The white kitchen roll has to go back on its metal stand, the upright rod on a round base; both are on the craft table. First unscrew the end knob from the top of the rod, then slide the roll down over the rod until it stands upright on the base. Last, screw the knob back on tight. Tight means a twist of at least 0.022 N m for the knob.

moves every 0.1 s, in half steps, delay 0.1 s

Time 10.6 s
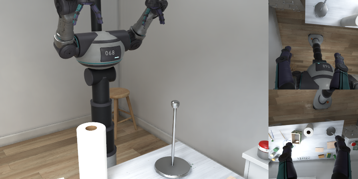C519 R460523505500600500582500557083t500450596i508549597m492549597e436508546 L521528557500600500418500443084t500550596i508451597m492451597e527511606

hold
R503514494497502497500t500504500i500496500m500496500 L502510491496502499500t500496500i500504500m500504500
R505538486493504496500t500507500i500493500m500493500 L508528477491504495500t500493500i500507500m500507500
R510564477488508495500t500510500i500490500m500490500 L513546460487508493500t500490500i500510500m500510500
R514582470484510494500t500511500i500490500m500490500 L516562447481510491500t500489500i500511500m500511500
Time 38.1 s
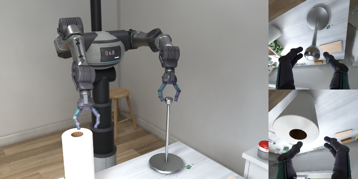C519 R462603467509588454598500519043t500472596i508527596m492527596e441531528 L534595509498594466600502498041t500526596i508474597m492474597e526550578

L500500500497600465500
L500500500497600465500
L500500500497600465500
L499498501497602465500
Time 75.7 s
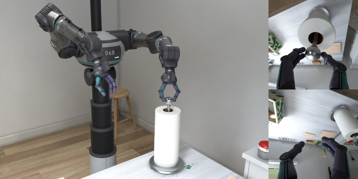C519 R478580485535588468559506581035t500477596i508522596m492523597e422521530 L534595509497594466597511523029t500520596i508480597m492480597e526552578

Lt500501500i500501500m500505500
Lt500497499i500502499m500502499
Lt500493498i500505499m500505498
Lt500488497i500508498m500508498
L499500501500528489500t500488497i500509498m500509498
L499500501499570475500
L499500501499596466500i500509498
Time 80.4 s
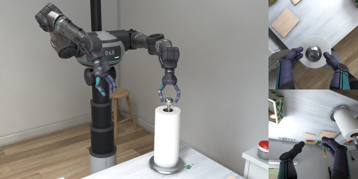C519 R478580485535588468559506581035t500477596i508522596m492523597e422521530 L534595509498594466400498501042t500527596i508474597m492474597e526554578

L500498500503392538500
L500500500503394538500
L500500500503394538500
L499500501503392538500
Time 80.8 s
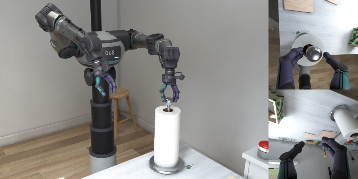C519 R478580485535588468559506581035t500477596i508522596m492523597e422521530 L534595509498594467432474431042t500527596i508474597m492474597e525554578

L499498501503392538500
L500498500503392538500e497490500
Re500500500 L500500500503394538500
L500500500501394537500
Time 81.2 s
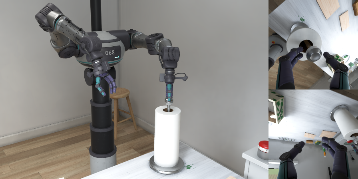C519 R478579485535588468559506581035t500477596i508522596m492523597e422521530 L534595509497594467509467406042t500527596i508474597m492474597e525553578

L501500501503392538500
L501496501503392538500e497488500
L499500501503394538500
L499500501503394538500
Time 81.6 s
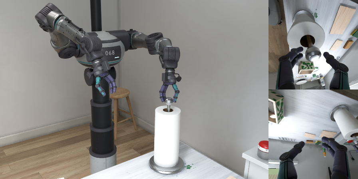C519 R478579485535588468559506581035t500477596i508522596m492523597e422521530 L534595509498594467579481442042t500527596i508474597m492474597e525552578

L499500501503392538500
L500498500503392538500
L500500500501420528500
L500500500501462514500
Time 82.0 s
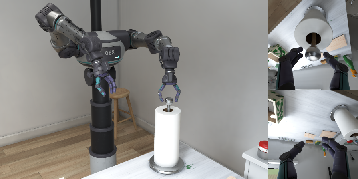C519 R478580485535588468559506581035t500477596i508522596m492523597e422521530 L534595509498594466599507514042t500527596i508474597m492474597e525551578

hold
hold
hold
Lt500496500i500504500m500504500
Lt500495500i500505500m500505500
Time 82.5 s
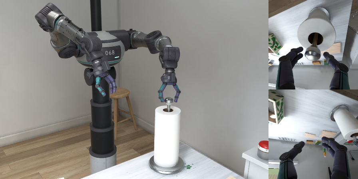C519 R478580485535588468559506581035t500477596i508522596m492523597e422521530 L534595509497594466597511523041t500527596i508474597m492474597e525552578

Lt500495500i500505500
Lt500495500i500506500m500505500
Lt500495500i500506500m500506500
Lt500495500i500506500m500506500
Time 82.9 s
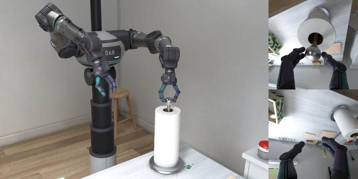C519 R478580485535588468559506581035t500477596i508522596m492523597e422521530 L534595509497594466597511522030t500521596i508480597m492479597e525552578

Lt500499500i500501500m500506500
Lt500495498i500505498m500504498
Lt500488496i500510497m500509497
Lt500482493i500515495m500513495
L500498503498526490500t500482493
L500498503498566476500m500514495
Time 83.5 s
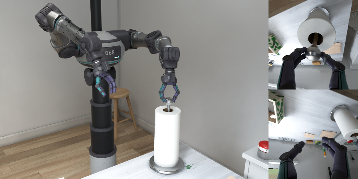C519 R478580485535588468559506581035t500477596i508522596m492523597e422521530 L534595509497594466598508516025t500518596i508482597m492482597e525551578

L501500501499594466500m500513496
L500500500497604462500
L500500500497604462500
L501500501497604462500
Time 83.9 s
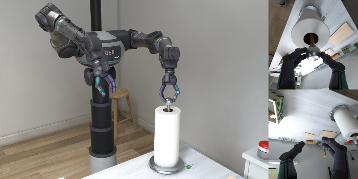C519 R478580485535588468559506581035t500477596i508522596m492523597e422521530 L534595509497594466583484447025t500519596i508483596m492484596e525552578

L501502501497604462500i500512497m500510498
L501502499497604462500
L501500499496604461500
L501500499494604462500
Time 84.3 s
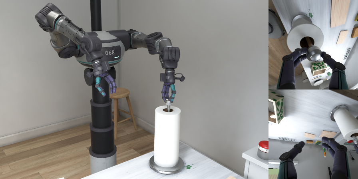C519 R478580485535588468559506581035t500477596i508522596m492523597e422521530 L534595509497595468518469407026t500521597i508483596m492483596e525553578

L501500499494604462500t500482493i500509498m500508498
L500500497494604462500t500485495i500507499m500507499
L500500497496604463500t500484495
L500500500496604463500t500482493i500509498m500509498
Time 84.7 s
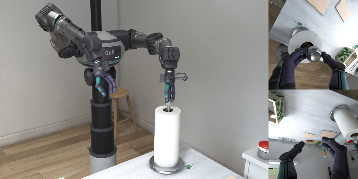C519 R478580485535588468559506581035t500477596i508522596m492523597e422521530 L534596509498595468441473424027t500520596i508483597m492483596e524554577

L500498500496604463500t500481493i500512497m500511498
L500498500496604463500t500481492i500513496m500512497
L501500501496604463500
L501500501496604463500i500514495m500513496
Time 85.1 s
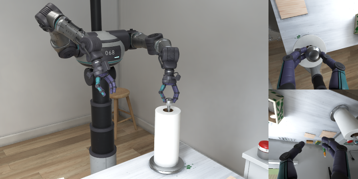C519 R478580485535588468559505581035t500477596i508522596m492523597e422521530 L534596509498594467401494488025t500518595i508482597m492482597e525554578

L501500501497594468500t500485495i500513496m500512497
L503502500499578472500t500484494i500514495m500513496
L503502500499562477500i500515495
L500500500498550482500
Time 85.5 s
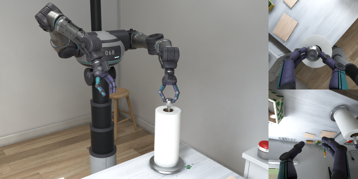C519 R478580485535588468559506581035t500477596i508522596m492523597e422521530 L534596509498594467411514544025t500518595i508481597m492483597e525554578

L499500499498540485500
L497500500498536487500i500518494m500511497
L497498500500526492500
Lt500486495i500520493
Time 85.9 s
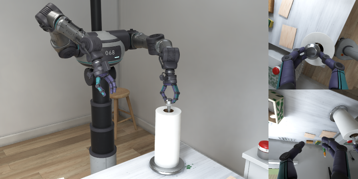C519 R478580485535588468559506581035t500477596i508522596m492523597e422521530 L534596509498594467427521565022t500516595i508480598m492485597e526554578

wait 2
Lt500487495m500508497
Lt500494498i500510498m500504499
Lt500500499i500500501m500499500
Lt500501500i500499500
hold
Lt500501500i500500499m500500499
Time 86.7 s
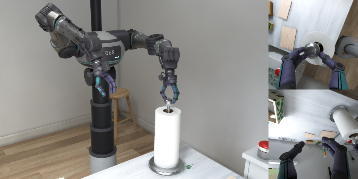C519 R478580485535588468559506581035t500477596i508522596m492523597e422521530 L534596509498594467428522566026t500517595i508476598m492483597e525554578

Lt500502500i500500499m500499499
Lt500506500i500496499m500494500
Lt500510501i500493499m500489500
Lt500510501i500492499m500489500
Li500496499m500493500
Lt500504500i500499500
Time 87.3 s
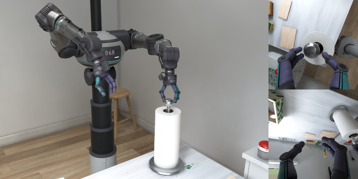C519 R478580485535588468559506581035t500477596i508522596m492523597e422521530 L534596509498594467428522566044t500526596i508470597m492473596e525554578

Lt500502500i500502500
L500488506
L500468511
L501446520
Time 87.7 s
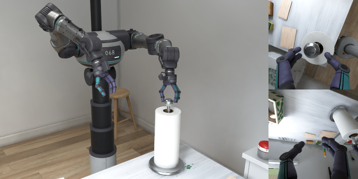C519 R478580485535588468559505581035t500477596i508522596m492523597e422521530 L534594509498594467428522566047t500529596i508471597m492472597e528552579

L498432526
L494428530
L491430530
L488438527
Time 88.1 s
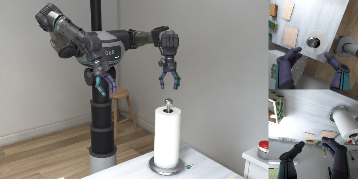C519 R478580485535588468559506581035t500477596i508522596m492523597e422521530 L533580515498594467428522565047t500529596i508471597m492472597e534543585

L487448526
L488460522
L489468517
L495480512e500480511
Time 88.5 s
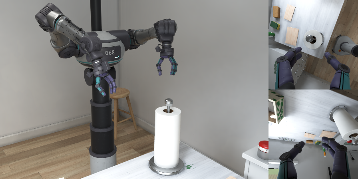C519 R478580485535588468559506581035t500477596i508522596m492523597e422521530 L531570520498594467428522566047t500529596i508471597m492472597e536537589

L497492506e499488504
hold
hold
hold
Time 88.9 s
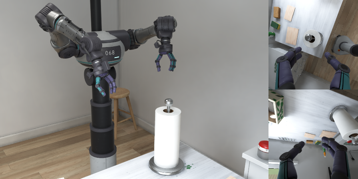C519 R478580485535588468559506581035t500477596i508522596m492523597e422521530 L530568521498594467428522565047t500529596i508471597m492472597e536535590

hold
hold
hold
L500498500
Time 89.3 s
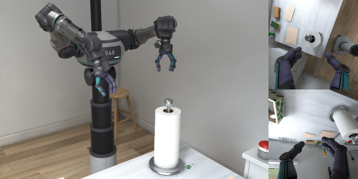C519 R478580485535588468559506581035t500477596i508522596m492523597e422521530 L530568521498594467428522566047t500529596i508471597m492472597e536535590

hold
hold
hold
hold
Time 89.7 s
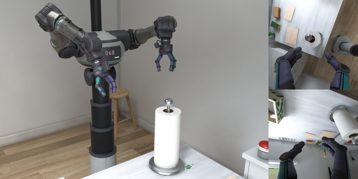C519 R478580485535588468559506581035t500477596i508522596m492523597e422521530 L530568520498594467428522565047t500529596i508471597m492472597e536535590

done
